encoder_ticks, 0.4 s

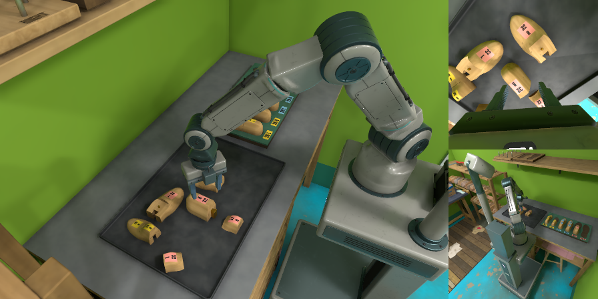R joints -51 37 -25 104 21 44 53, 491 263 95, 0 -1 -100, -62 -78 1, 65. Torso joints 516. Base. Camera 202 727 802, 31 -63 -71, -90 -44 0
1471,2471,1759,3232,2291,2548,2649,65,516,0,0,2048

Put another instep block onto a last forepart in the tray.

1376,2576,1753,3049,2319,2633,2848,65,516,0,0,2048
